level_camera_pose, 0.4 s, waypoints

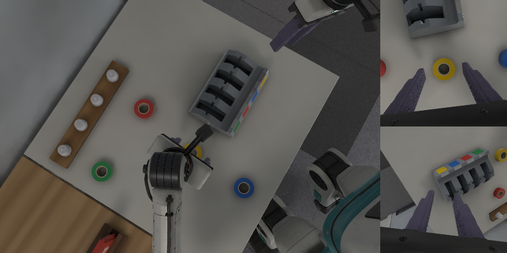R 203 797 333, -32 94 -14, -83 -35 -44, 38. L -3 913 99, 15 96 22, 82 0 -57, 74. Base. Camera 971, -1 98 18, 100 1 0
R551699333468594486417465456038 L499728275515596522582500443074 B500500500

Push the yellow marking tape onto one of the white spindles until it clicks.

R551699333468594485417465456038
